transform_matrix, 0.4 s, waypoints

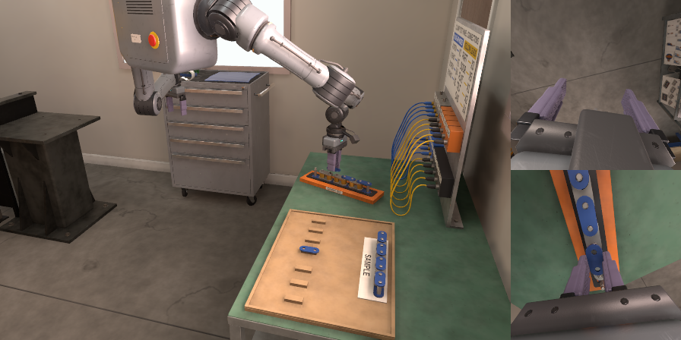R 433 -355 925, 0 0 -100, -100 -4 0, 24. L 361 500 1008, 0 0 -100, 0 -100 0, 94. Base. Camera -777 -1092 1539, 66 63 -41, 68 -73 -2
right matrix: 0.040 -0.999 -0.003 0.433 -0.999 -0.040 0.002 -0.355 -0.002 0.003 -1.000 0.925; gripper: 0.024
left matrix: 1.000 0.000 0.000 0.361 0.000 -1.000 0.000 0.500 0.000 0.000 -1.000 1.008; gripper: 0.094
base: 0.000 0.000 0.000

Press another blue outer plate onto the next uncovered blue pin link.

right matrix: 0.056 -0.998 -0.001 0.433 -0.998 -0.056 0.001 -0.355 -0.001 0.001 -1.000 0.920; gripper: 0.000
left matrix: 1.000 0.000 0.000 0.361 0.000 -1.000 0.000 0.501 0.000 0.000 -1.000 1.008
